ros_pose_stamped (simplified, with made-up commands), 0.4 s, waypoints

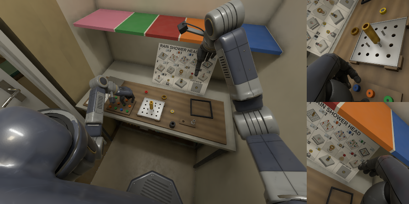R 592 18 372, 0 0 -100, 100 0 0, 96, tips 15 -12 123, 21 106 124, 4 106 125, -13 107 122, -28 104 102. L 471 360 75, 0 0 -100, -78 63 0, 20, tips 15 -21 124, 16 -69 125, 6 -43 74, -10 -40 66, -22 -39 60. Camera 103 31 689, 56 23 -80, 39 -92 0
right_pose: {position: {x: 0.5918, y: 0.0175, z: 0.3718}, orientation: {x: 0.707, y: 0.707, z: -0.002, w: 0.000}}
right_gripper: {position: 0.0960}
right_thumb: {thumb_x: 0.0149, thumb_y: -0.0119, thumb_z: 0.1231}
right_index: {index_x: 0.0211, index_y: 0.1056, index_z: 0.1242}
right_middle: {middle_x: 0.0039, middle_y: 0.1062, middle_z: 0.1253}
right_ring: {ring_x: -0.0126, ring_y: 0.1067, ring_z: 0.1216}
right_little: {little_x: -0.0282, little_y: 0.1043, little_z: 0.1022}
left_pose: {position: {x: 0.4708, y: 0.3598, z: 0.0753}, orientation: {x: 0.429, y: -0.903, z: 0.001, w: 0.000}}
left_gripper: {position: 0.0199}
left_thumb: {thumb_x: 0.0152, thumb_y: -0.0212, thumb_z: 0.1242}
left_index: {index_x: 0.0157, index_y: -0.0687, index_z: 0.1250}
left_middle: {middle_x: 0.0061, middle_y: -0.0434, middle_z: 0.0744}
left_ring: {ring_x: -0.0097, ring_y: -0.0403, ring_z: 0.0663}
left_little: {little_x: -0.0216, little_y: -0.0388, little_z: 0.0597}

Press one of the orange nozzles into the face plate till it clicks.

right_pose: {position: {x: 0.5915, y: 0.0171, z: 0.3719}, orientation: {x: 0.707, y: 0.707, z: -0.001, w: 0.000}}
left_pose: {position: {x: 0.4719, y: 0.3598, z: 0.0718}, orientation: {x: 0.422, y: -0.906, z: 0.001, w: 0.002}}
left_gripper: {position: 0.0154}
left_thumb: {thumb_x: 0.0148, thumb_y: -0.0246, thumb_z: 0.1245}
left_index: {index_x: 0.0150, index_y: -0.0690, index_z: 0.1257}
left_middle: {middle_x: 0.0062, middle_y: -0.0434, middle_z: 0.0746}
left_ring: {ring_x: -0.0097, ring_y: -0.0404, ring_z: 0.0653}
left_little: {little_x: -0.0210, little_y: -0.0393, little_z: 0.0599}
